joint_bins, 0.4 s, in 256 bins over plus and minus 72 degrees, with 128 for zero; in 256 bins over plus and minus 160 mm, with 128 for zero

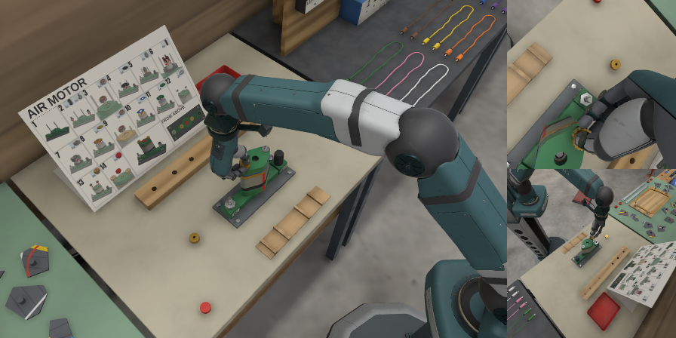R joints 33 40 70 70 -78, 519 -338 169, -43 -42 -80, 57 56 -60, 6, tips 16 40 123, 21 59 124, 4 62 125. Torso joints 630. Base. Camera 514 238 964, -2 -58 -82, -100 3 0

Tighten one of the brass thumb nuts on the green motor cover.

133 135 116 132 209 0 128 128 128 128 128 128 128 128 128 128 128 128 128
